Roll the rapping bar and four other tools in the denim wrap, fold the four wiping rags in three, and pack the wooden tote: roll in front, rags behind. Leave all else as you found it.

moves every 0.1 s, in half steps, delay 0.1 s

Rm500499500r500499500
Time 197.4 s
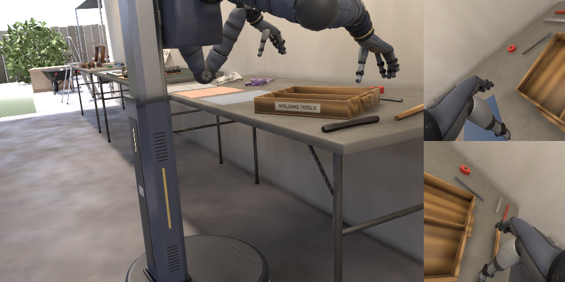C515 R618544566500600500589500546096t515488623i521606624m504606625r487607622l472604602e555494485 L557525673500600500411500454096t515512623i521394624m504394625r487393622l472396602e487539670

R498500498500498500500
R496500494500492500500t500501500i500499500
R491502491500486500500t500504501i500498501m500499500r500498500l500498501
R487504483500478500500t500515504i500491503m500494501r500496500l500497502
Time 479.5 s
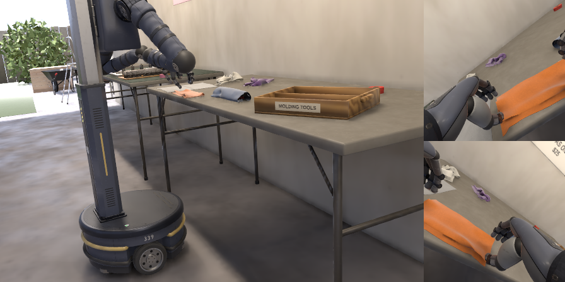C515 R461558756527595518588468535041t515519624i521575625m504575625r488575621l472577610e468527670 L445555806529596504411529466041t515481624i521425625m504425625r488425621l473423610e342534839

R559480534495496514500t500497500i500503500m500503500r500503500 L547482535495496512500t500503500i500497500m500497500r500497500l500497499
R569474543493494517500e546464521 L557478544493494515500
R576472547493494517500t500497500i500502500m500502500r500502500l500502500e548460525 L561478546493494515500t500503500i500497500m500498500r500498500l500498500
R578472546495494514500e544462523 L563480546495494510500i500498500
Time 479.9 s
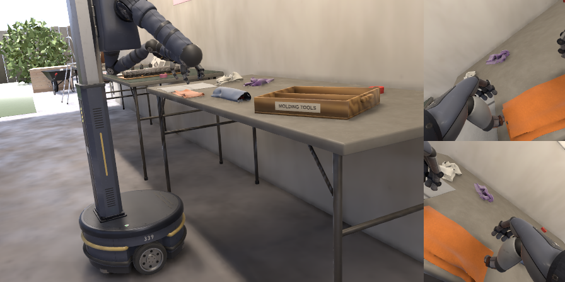C515 R473553764517598514590479539048t515515624i521578625m504579625r488579621l472581610e475521673 L455552813520598501410519461048t514485624i521422625m504421625r488421621l473419609e355535842

R577478544497496510500t500498500i500502500m500502500r500502500l500502500e536468521 L563484544496496506500t501502500i500498500m500498500r500498500l500498500
R579484542498496504500i500502500r500502500e530472520 L563490546498496504500
R579488540500496502500t501498500i500503500m500502500r500503500l501502500e523476518 L566494547t500502500i500498500m500498500r500498500l500498500
R579490540i500502500r500502500e520480521 L564496547500496500500t500502500
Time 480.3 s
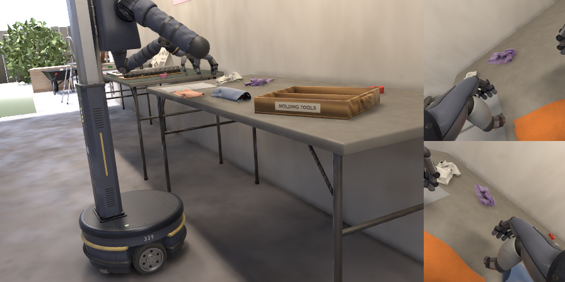C515 R490549773510599512589486543052t514513624i521581625m504581625r488581621l472583610e483514678 L469549823515599499410513458052t515487624i521420625m504419625r488419621l473417609e370535845

R581492540500498500500t500498500i500502500m500502500r500502500l500502500e518482523 L564496547t500502500i500498500m500498500r500498500l500498500
R579494540500496498500t500498500e518482525 L562496548500496498500t500502500
R577498539t500498500i500502500m500502500r500502500l500502500e516486527 L560496550t500502500i500498500m500498500r500498500l500498500
R573498539502498500500e514488529 L557496546502498498500
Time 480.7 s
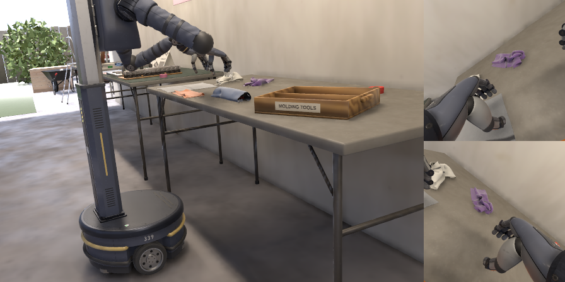C515 R507548782509599511588487545057t515511624i521583625m504583625r488583621l472585610e487510683 L482548833515599499411513456057t515489624i521417625m504417625r488417621l472415609e380532847

R567496535502498500500t500498500m500502500e512488529 L553498540502498500500
R550494526t500499500m500501500e510490523 L540500529t500501500i500499500m500499500r500499500
R531498516 L525500518500498500500
R515498507 L511498507500498498500
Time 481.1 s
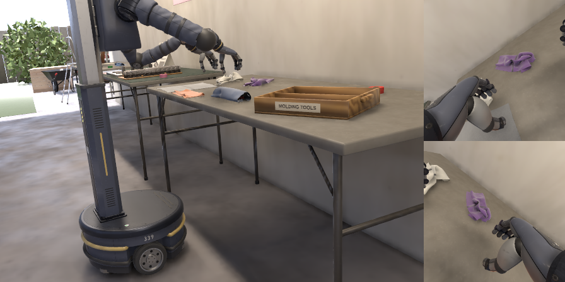C515 R519547789509599512588487546060t515510624i521584625m504584625r488585621l473587610e490507690 L492548841515599500412513455059t515490624i521416625m504416625r488415621l472413609e388529848

hold
L498500500
hold
hold
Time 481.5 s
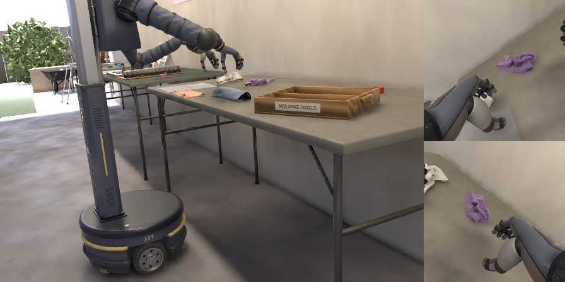C515 R520547789509599512588486546059t515510624i521584625m504584625r488585621l473587610e490507691 L493548841516599500412514454060t515491624i521416625m504416625r488415621l472413609e389529848

hold
hold
R498500498
hold
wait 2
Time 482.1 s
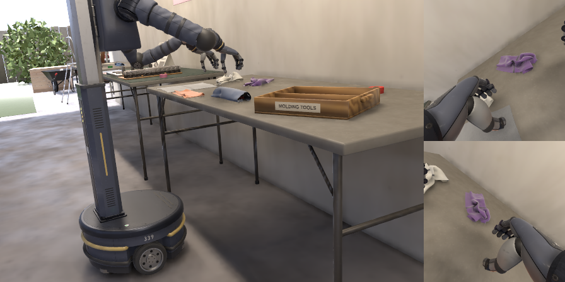C515 R520547789509599512588486546059t515510624i521584625m504584625r488585621l473587610e490507690 L493548841516599500412514454060t515491624i521416625m504416625r488415621l472413609e389529848

B504500500
R500500500 B515500500
B530500500
B544500500
B553500500
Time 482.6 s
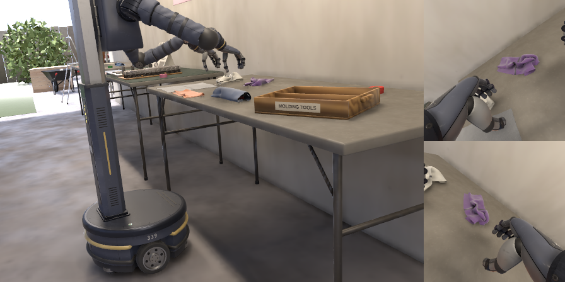C515 R525546791510599513588485546059t515510624i521584625m504584625r488585621l473587610e496507693 L498547844516599500412515454060t515491624i521416625m504416625r488415621l472413609e395529850

B557500500
B555500500
B547500500
B534500500
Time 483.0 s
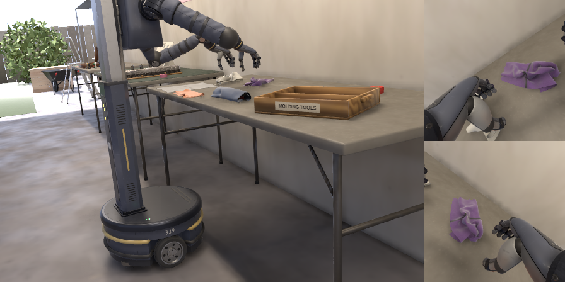C515 R547548803509599512588486546059t515510624i521584625m504584625r488585621l473587610e516507704 L520548855516599500412514454060t515491624i521416625m504416625r488415621l472413609e415529861

B518500500
hold
hold
hold
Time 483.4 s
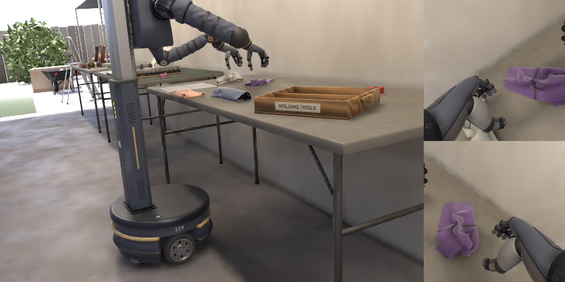C515 R555548807509599512588487546059t515510624i521584625m504584625r488585621l473587610e525507708 L528549859515599500412513454060t515491624i521416625m504416625r488415621l472413609e424529865

hold
hold
hold
hold
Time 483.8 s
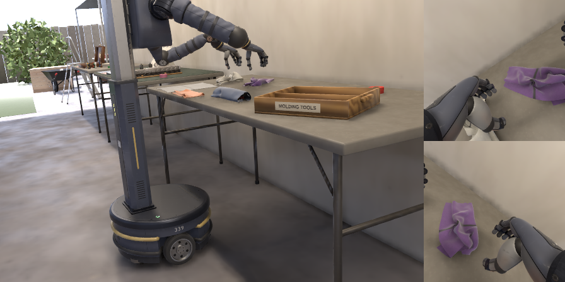C515 R555547807509599512588486546059t515510624i521584625m504584625r488585621l473587610e525507708 L528548859516599500412514454060t515491624i521416625m504416625r488415621l472413609e423529865

hold
R495500492 L506502500500496500500
R493500484t500501500m500499500 L514506499500490502500t500499500i500501500m500501500r500501500l500501500
R488498471 L526510496500482504500
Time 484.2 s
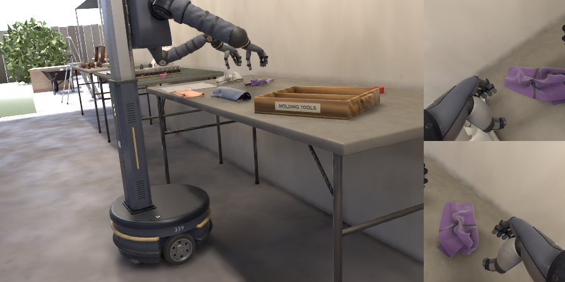C515 R554547806509599512588486546059t515510624i521584625m504584625r488585621l473587610e525507707 L528548859516599500413514453060t515491624i521416625m504416625r488415621l472413609e424529865

R483494459t500502500r500499500l500499500 L534512494498476504500l500501500
R478494451t500501500i500499500l500500499 L538514493498470506500t500499500i500501500m500501500r500501500
R476494450i499500500r500498500l500498500 L542516495500468506500t500499500r500501500l500501500
R476496450i500498500m500499500l500499500 L544516495500468506500t500494500i500503500m500501500r500501500
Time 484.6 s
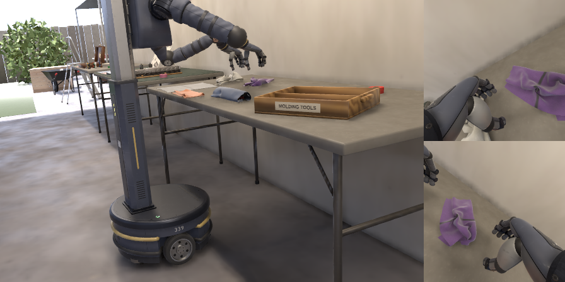C515 R551546798509599513588486546058t515511624i521584625m504583625r488584621l473586610e523507699 L534551858512599501421510439058t515490624i521417625m504417625r488416621l472415609e433530858

R476496448i500499500l500498500 L544516497500468506500t500499500i500501500r500502500l500501500
R474496446t500506500i500497500m500499500r500499500 L544516497498468506500t500495500i500503500m500502500r500501500
R474492446t500502500i500498500m500498500r500499500e488480445 L542520497498468506500t500501500i499500500m500501500
R474494448t500505500i500497500r500499500 L540526497498470506500i499500500
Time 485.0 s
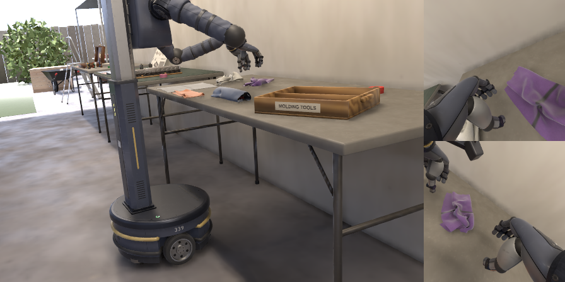C515 R545545787510599513588486546056t515512624i521582625m504583626r488583621l473584609e520506688 L543555858507600503438506422053t515487624i521419625m504418625r488418621l473416609e447528849

R474496450t500499500i500499500m500498500r500498500l500499500 L538536499498474506500i500499500
R472496450r500499500 L534542502498478504500
R472496450t499500500i500499500r500499500l500499500 L528544502498482502500t500501500e539470481
R476496452t500500501m500499500r500499500 L518540503498488502500e528474496
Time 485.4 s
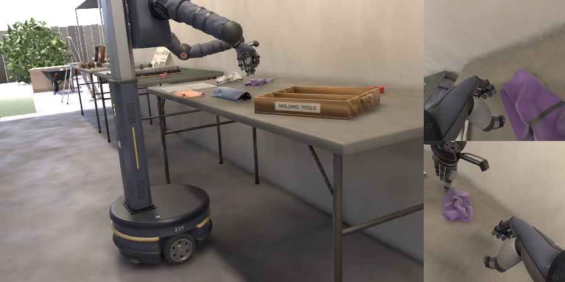C515 R540544776509599513588486546051t515514624i521580625m504581626r488581621l473583609e517502677 L551562857502600502454502411054t515487624i521419625m504418625r488418621l473416609e458521841

R479496455t500501500 L510534503500492500500e518480503
R486496469t501500500 L504524502500496500500e508488503
R491498481 L500516502e502494506
R495500490t500499500 Le498498504
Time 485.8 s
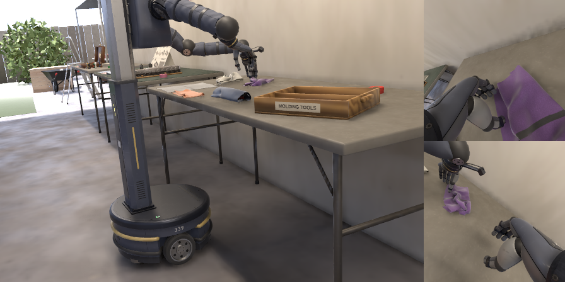C515 R535543767509599513588486546050t515515624i521579625m504580626r488580621l473582609e513497668 L554569858500600502460502408054t515488624i521419625m504418625r488418621l473416609e463517840

hold
L500500500
hold
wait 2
R500498500
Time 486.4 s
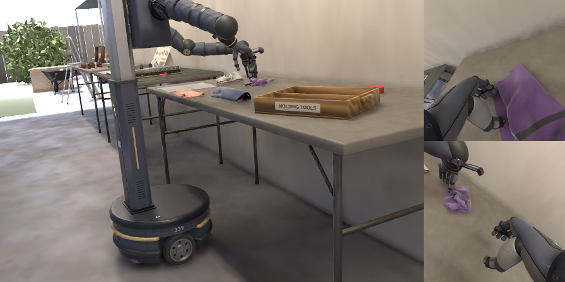C515 R535543766509599512588486546051t515514624i521579625m504580626r488580621l473582609e512497667 L554570858500600501460501408054t515488624i521419625m504418625r488418621l473416609e463517841

R500498502
hold
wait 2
L500502500
L500504500
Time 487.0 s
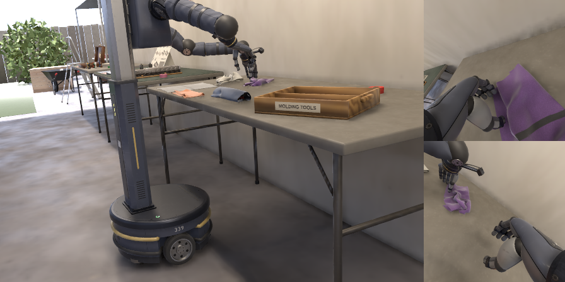C515 R535543766509599512588486546051t515514624i521579625m504580626r488580621l473582609e513497667 L554570858500600501460501408054t515488624i521419625m504418625r488418621l473416609e463517841

L500506500
L498508500
L498508500
L500506500
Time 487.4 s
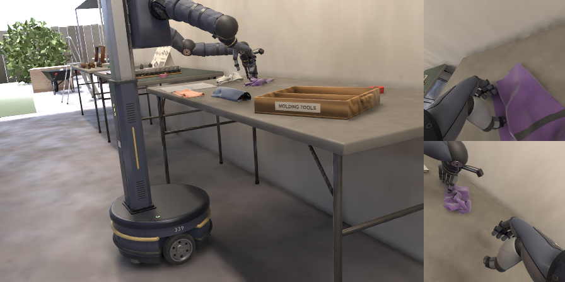C515 R535543766509599512588486546051t515514624i521579625m504580626r488580621l473582609e513497667 L554572858500600501460501408054t515488624i521419625m504418625r488418621l473416609e463517840

L500508500
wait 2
L498510500
Lt501497500i500502500m500501500r500506500l500506500
Lt501490500i500505500m500503500
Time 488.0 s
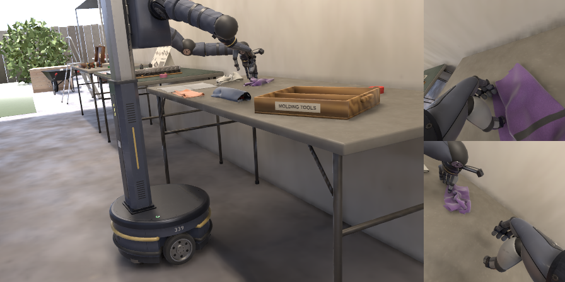C515 R535543766509599513588486546051t515514624i521579625m504580626r488580621l473582609e513497667 L554572858501600501460501408054t514488624i521419625m504418625r488418621l473416609e463516840

L498508500t502483498i500508499m500504499
Lt502482497i500509499m500505499r500503500l500502500
Lt502485497i500509499m500506499r500504500l500504500
L498508502t501490498i500508499m500506500r500506500l500505500
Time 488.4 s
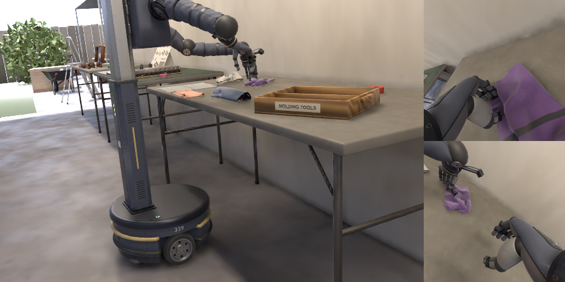C515 R535543766509599512588486546051t515514624i521579625m504580626r488580621l473582609e513497667 L554572858501600501460501408032t516471622i521427624m504423624r488424621l473422609e463517840

L498508500500500500500t500493499i500507499m500506500r500506500l500506500
Lt500495500i500506500m500505500r500505500l500505500
L498508498500500500500t499499500i500503500r500504500l500505500
Lt499511504i500498502m500502502r500501500l500501500
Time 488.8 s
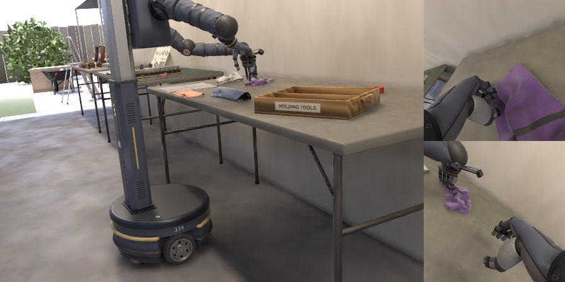C515 R535543766509599513588486546051t515514624i521579625m504580626r488580621l473582609e513497667 L554572858501600502460502408015t516463621i521435624m504430624r488431621l472429609e463517840

Lt499506502i500497501m500498501r500502500l500502500
Lt499506502i500498501m500501501r500502500
Lt499501501i500503500m500504500r500505500l500505500
Li500502501
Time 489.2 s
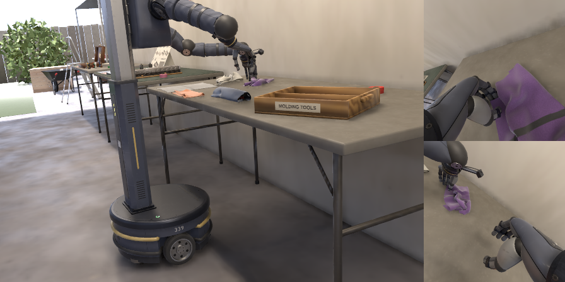C515 R535543766509599513588486546051t515514624i521579625m504580626r488580621l473582609e513497667 L554572858502600502460503408020t515468623i521434625m504431625r488434621l472432609e463517840

L498510500t500500502i500503501m500504501r500505500l500505500
L498512500500500502500t500499501i500504500m500504500
L498512500t500498501i500505500m500505500r500505500l500505500
L498510500t500497500i500506500m500505500
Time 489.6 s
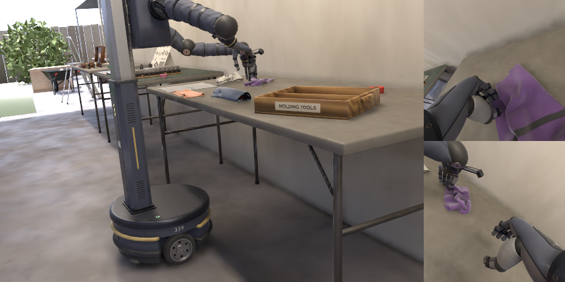C515 R535543766509599513588486546051t515514624i521579625m504580626r488580621l473582609e513497667 L554572858501600503460503408014t515466624i521438625m504437625r488439621l472437609e463517840

L498510502500500500500t500496500i500505500m500505500r500505500l500506500
Lt500496500i500506500m500505500r500505500l500506500
Lt500496500i500506500m500505500r500505500l500506500
Lt500495500i500506500m500505500r500505500l500506500
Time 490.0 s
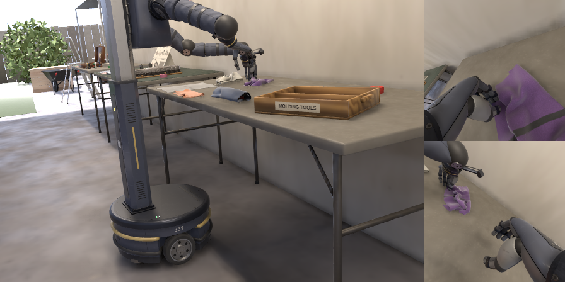C515 R535543766509599513588486546051t515514624i521579625m504580626r488580621l473582609e513497667 L555572858502600503460503408005t515463625i521444626m504443625r488445622l472444609e463517840

Lt500495500i500507499m500505500r500505500l500506500
Lt501494500i500507498m500505500r500505500
Lt501496500i500507498m500506500r500504500
Lt501498499i500504499m500507499
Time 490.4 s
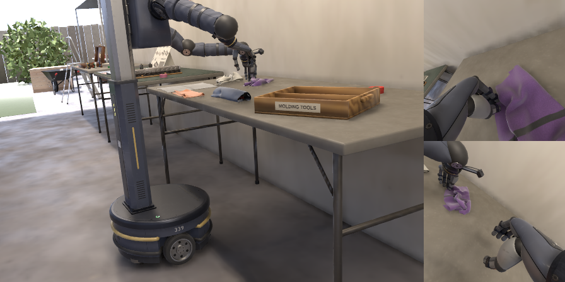C515 R535543766509599513588486546051t515514624i521579625m504580626r488580621l473582609e513497667 L555571858502600503460503408000t514462626i521447626m504447626r488451622l472451610e463517840

Lt501489497i499507498m500503498
L496512500t502482494i499511496m500504497
Lt502476491i498513495m500505496
hold
Lm501506497
